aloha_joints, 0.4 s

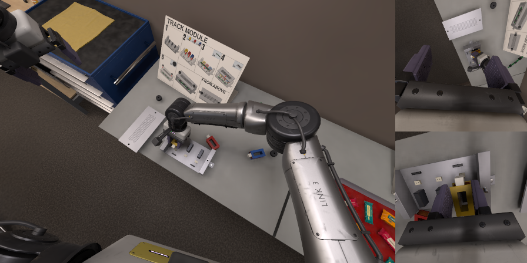R joints 81 -7 -112 78 -73 65 -85, 383 153 87, -35 9 -93, 28 96 -1, 35. L joints -11 109 24 120 108 -84 -99, 400 417 424, 15 0 -99, 70 -71 11, 94. Torso joints 439. Base. Head 14 69. Camera 214 14 712, 35 9 -93, 25 -97 0
[-0.184, 1.911, 0.421, 2.088, 1.881, -1.471, -1.729, 1.00, 1.406, -0.117, -1.958, 1.368, -1.266, 1.129, -1.484, 0.37, 0.439, 0.000, 0.000, 0.000, 0.251, 1.200]

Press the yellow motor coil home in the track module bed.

[-0.184, 1.910, 0.421, 2.088, 1.881, -1.471, -1.729, 1.00, 1.403, -0.120, -1.959, 1.361, -1.270, 1.127, -1.486, 0.28, 0.439, 0.000, 0.000, 0.000, 0.251, 1.199]
